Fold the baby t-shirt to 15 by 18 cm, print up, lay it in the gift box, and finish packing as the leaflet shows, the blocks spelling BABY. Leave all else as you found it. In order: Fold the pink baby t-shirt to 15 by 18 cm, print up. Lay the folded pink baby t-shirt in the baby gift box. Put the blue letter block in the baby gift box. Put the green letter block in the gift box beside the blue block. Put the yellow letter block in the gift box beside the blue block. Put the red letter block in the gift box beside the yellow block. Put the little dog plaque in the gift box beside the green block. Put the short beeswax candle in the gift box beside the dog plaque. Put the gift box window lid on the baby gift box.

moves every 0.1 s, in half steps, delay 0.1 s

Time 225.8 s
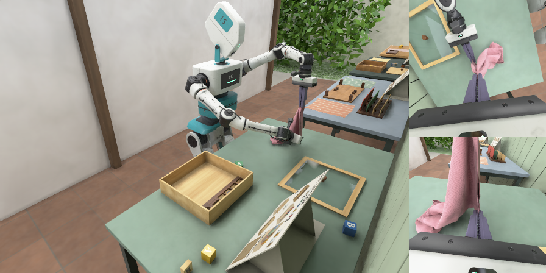C529 R642684568562554557567500426003e524632544 L640634582505600493444508582003e623567659

R447468480485498517500 L485484517501494502500
R447466480485498517500 L488484515501494502500
R449464482486496515500e476444467 L488482515502496501500
R450462485488496515500 L485482517502496501500
R452458487488498515500 L485482517501494502500
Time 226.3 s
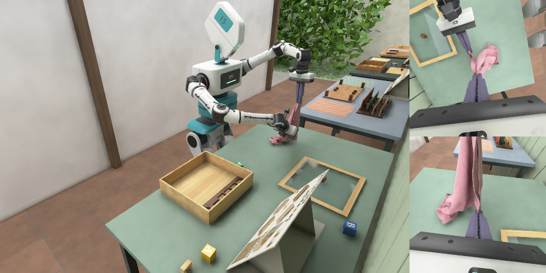C529 R627675563553570549568499427003e515618533 L636629587504600495440506579003e623563663

R456456488486496515500 L488484515501494502500e493484511
R458454489486496515500 L490484514502496501500
R457452491488498515500 L490484514502496501500
R459454491488498515500 L490484516501494502500
R461454492486496515500 L490484514501494502500
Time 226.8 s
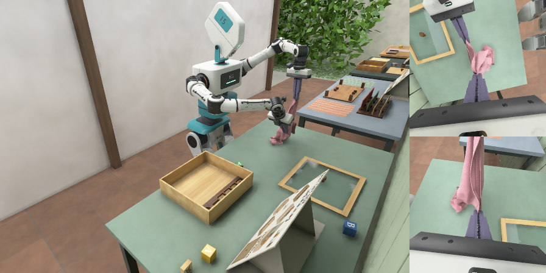C529 R615663560541582540570500428003e510604530 L632624591503600496436505576003e622560667

R464452495486496515500e496448501 L489484511502494501500
R466448495488498515500e501448504 L486484513502496501500
R468446497488498513500e500450506 L486484515502496501500
R471444500486496513500 L488484513501496502500
R469444498486496513500 L488484513501494502500
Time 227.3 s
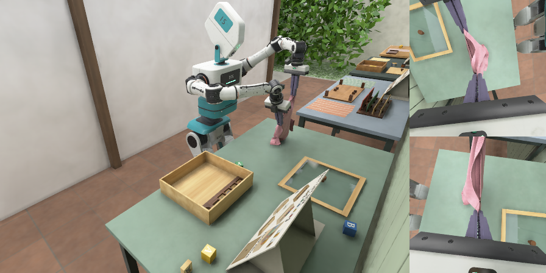C529 R605649558529591529571499430003e510591531 L629620595502600498432503573003e621558669

R470446496488498513500 L490484514
R471446499488498513500 L488484513502496501500
R473444501486498513500 L488484513502494501500
R474442505486498513500 L490486514
R475442508486498513500e513452522 L488486513501496502500
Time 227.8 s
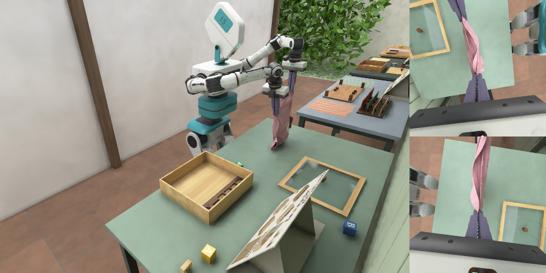C529 R597633558517597517573499432003e511579535 L625615598501600499429502570003e620555672

R477442510488498513500e516450527 L488484513501494502500
R478440511488498513500 L490484514
R479440509486498513500 L490484514502496501500
R481440507487498511500 L490484514501496502500
R484452506489498510500 L491488510501496502500
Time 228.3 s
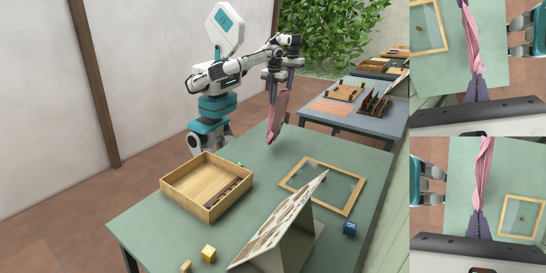C529 R590617560505600505574499433003e515567542 L622611602500600500426500567003e620553675

R488468507492498506500 L494494507
R493484504497500503500 L498498501e493492502
R498496499499500502500
hold
L500500500
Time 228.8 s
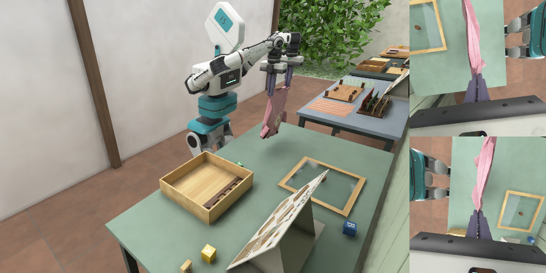C529 R588610561501600500575499434003e517565545 L621610603499600500425499566003e619552676

hold
hold
hold
hold
hold
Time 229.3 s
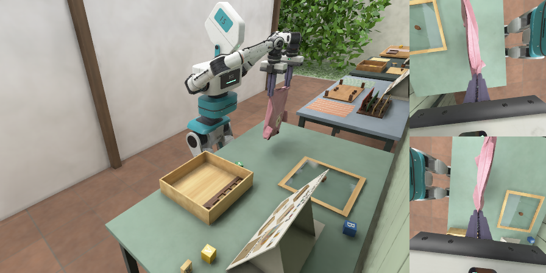C529 R588611561501600500575499434003e517565545 L621610603499600500425499566003e619552676

hold
hold
hold
hold
hold
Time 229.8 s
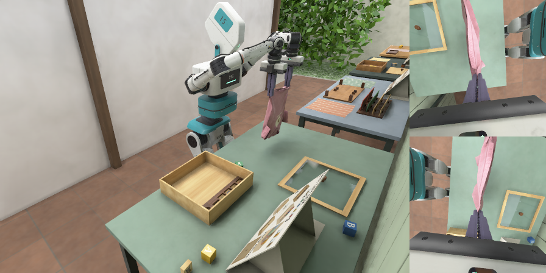C529 R588611561501600500575499434003e517565545 L621610603499600500425499566003e619552676

hold
hold
hold
hold
hold
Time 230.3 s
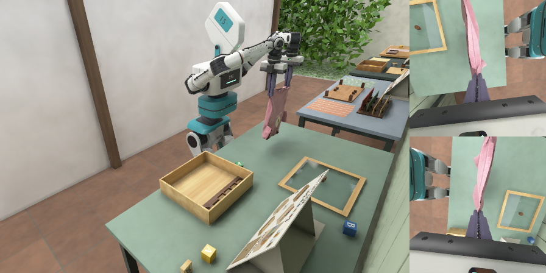C529 R588611561501600500575499434003e517565545 L621610603499600500425499566003e619552676

hold
hold
hold
hold
hold
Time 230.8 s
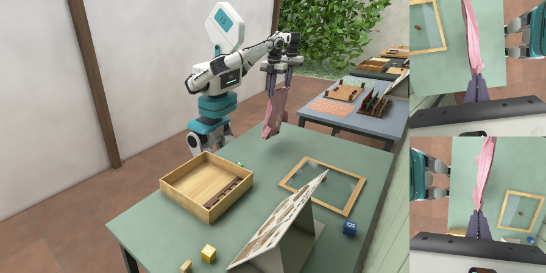C529 R588611561501600500575499434003e517565545 L621610603499600500425499566003e619552676

hold
hold
hold
hold
hold
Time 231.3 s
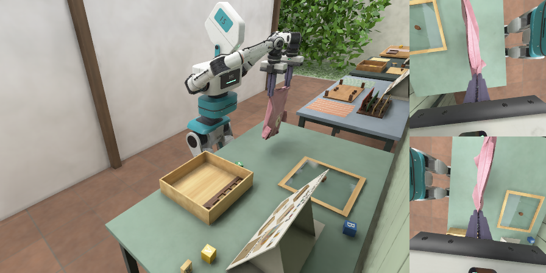C529 R588611561501600500575499434003e517565545 L621610603499600500425499566003e619552676

hold
hold
hold
hold
hold
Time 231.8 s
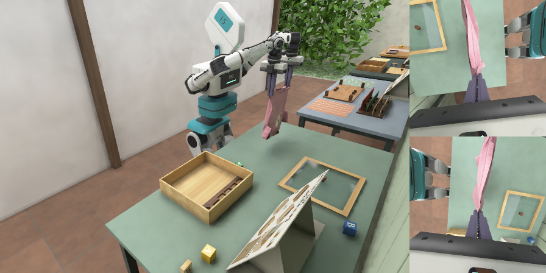C529 R588611561501600500575499434003e517565545 L621610603499600500425499566003e619552676

hold
hold
hold
hold
hold
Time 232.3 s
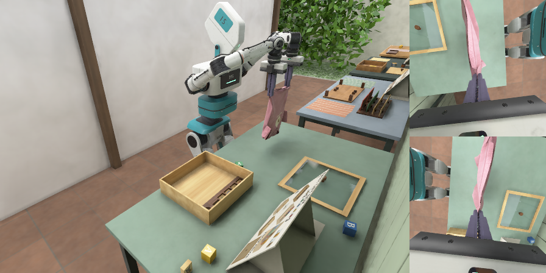C529 R588611561501600500575499434003e517565545 L621610603499600500425499566003e619552676

R498500501 L499500502
R493502511501500502500 L495500511502498501500
R486502521503500503500 L488502520503498503500
R479504532505500505500 L479504532505500505500
R475504539506500508500e498496501 L474504543506500508500
R474504543508500508500e499494502 L472504549508500508500
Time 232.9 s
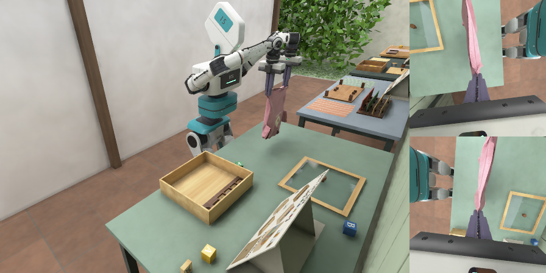C529 R584612568497600504575505434003e516564545 L617610610496600503425495566003e620552680

R474504545508500508500e500498500 L472504549508500508500
R472504544508500508500 L474504545508500508500
R472502542508500510500 L474506545508500510500
R472502542508500510500 L475506545508500508500e503502526
R470506544508500508500 L475504545508500508500e500500525
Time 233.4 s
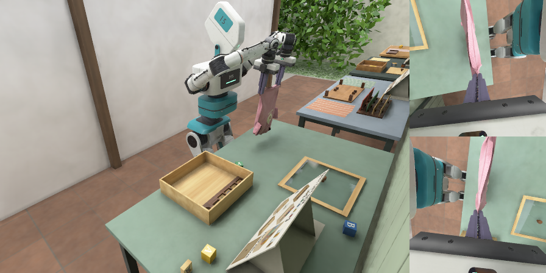C529 R577612579490599510574515434003e516564545 L610612622489599509426485565003e622553689

R470504542508500508500 L474504545508500508500e502504525
R471502540508500508500 L474504545510500509500e503506526
R470506542508500508500 L474506545508500508500e503506526
R470508542508500508500 L474510545508500508500e505508526
R470510542508500508500 L472514544508500508500e506510524
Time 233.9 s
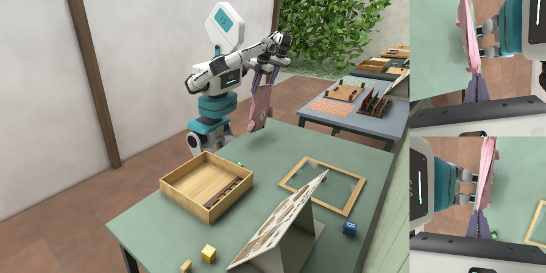C529 R568614591482597517572525436003e516565544 L603613634481597516427475564003e622555697

R471514540508500508500 L470516542508500508500e506510524
R471518538508500508500 L471518540508500508500e506512522
R472520536508500508500 L473520538508500508500e505512520
R480526528506500508500 L482522530506500508500
R490528516505500505500 L491524518505500505500
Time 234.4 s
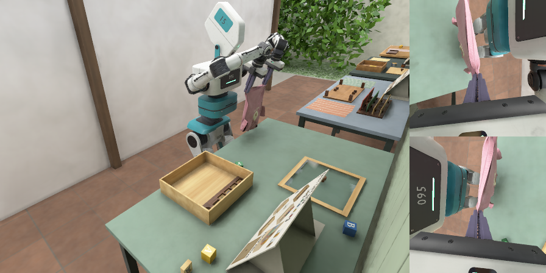C529 R561619602475594524570534438003e517568543 L595618646474594523429465562003e624558703

R503530505503500503500e505510497 L501528502505500503500
R512530493 L511530489
R519530482 L520530480500500500500
R525530476 L527528476
R529528468498500499500 L531526469499500498500e506504477
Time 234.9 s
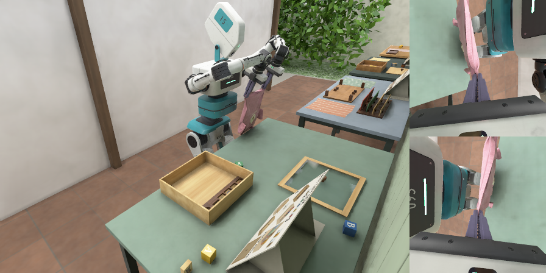C529 R563628601473593526569537438003e519572542 L598626644472593525430462561003e627561699

R532526465 L532526465497500497500e505502472
R532522465499500498500 L532524465e507506473
R532522467497500497500 L532522465499500498500e506506471
R530522467497500497500 L532520467499500498500e506508471
R528522466 L530520467499500498500e505508472
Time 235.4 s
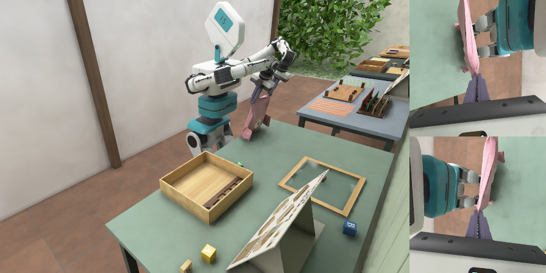C529 R572634592474594524570535438003e522576542 L607632634473593524430464562003e629563690

R526524464499500498500 L530522465497500497500e503508472
R526526464497500495500 L528524464497500497500e503508472
R526524464495500495500 L526526464497500495500
R526522464495500495500 L524526463497500495500
R523524461 L522524463495500495500
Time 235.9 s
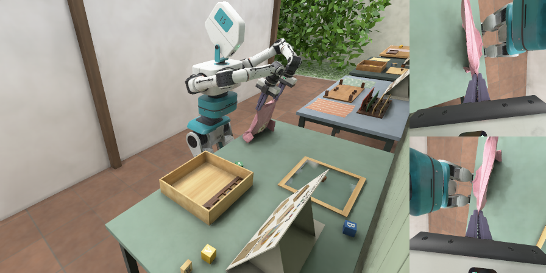C529 R579641582477595522571532437003e524580541 L614639624476595522429467562003e630566681

R521526460497500497500 L524524463495500495500
R521526460495500495500 L522526464495500495500
R522524463495500495500e502504501 L522528464e498508470
R522526464495500495500 L522528463495500495500
R524528465493500494500 L522530463493500494500
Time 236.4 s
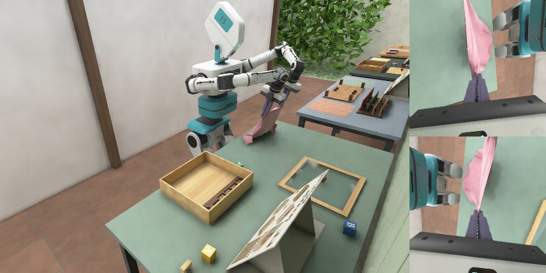C529 R586648571481596519572527436003e525583541 L621647614479596518428472563003e630569673

R522532463493500494500 L522530463494500492500
R522532463492500492500 L522530463494500492500
R521532462492502490500 L523530461492500492500
R520530464492500492500 L520528464492500492500
R516524471493500494500 L514524471492500492500e496502484
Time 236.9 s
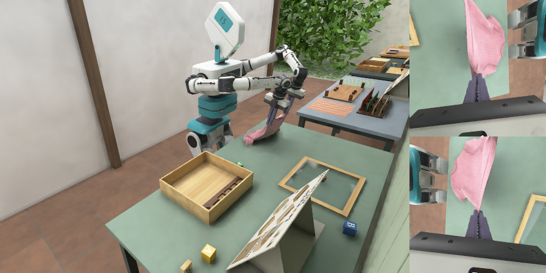C529 R592658559488599512574517434003e525588540 L627656602487598512426482565003e630574666

R513518481495500495500 L510516480
R507508489 L505508491497500497500
L503502497499500498500
hold
hold
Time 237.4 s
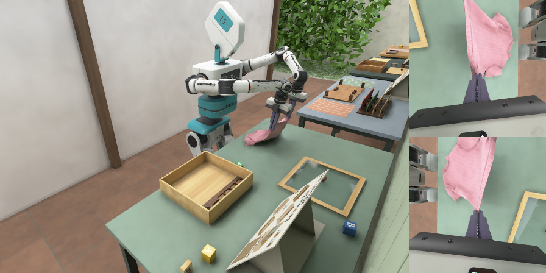C529 R594660556490599510574514434003e526589540 L629658600490599509426486565003e629574664

hold
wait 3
R503506495499500498500 L505506495
R509514488 L509514488499500498500
R513522481499500498500 L515522481497500497500
R519528476497500497500 L520528479495500497500
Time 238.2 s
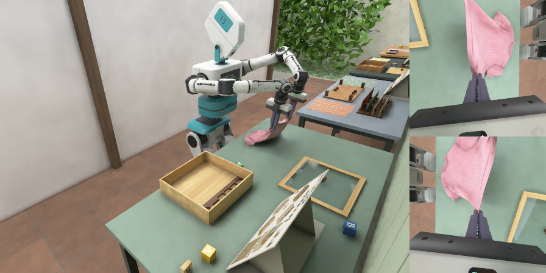C529 R596662555492599509574513434003e526590540 L630660598490599509426487566003e629576662

R522530473495500495500e509510505 L521532475495500495500
R521530475495500495500e509510505 L521532475497500495500
R519528474495500495500e509512505 L523532475497500495500
R519530474497500495500 L523532475495500495500
R523532477497500495500 L521532477495500495500
